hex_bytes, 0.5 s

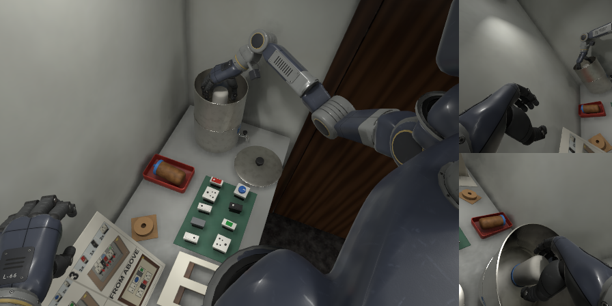R 32 695 734, 0 100 0, -100 0 -4, 73, tips 15 2 124, 21 90 125, 4 91 126, -12 91 122, -28 91 109. L -209 454 158, -9 86 50, 15 51 -85, 43, tips 15 -18 124, 21 -76 125, 4 -76 125, -13 -77 122, -27 -79 110. Base. Camera 1638, 7 81 58, 100 -9 0

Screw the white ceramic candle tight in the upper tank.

8008008008008008006D38018798018017888028007878008077978098037AB80F8008008008008008008CD800800800800800800800800800800800800800800800800800800
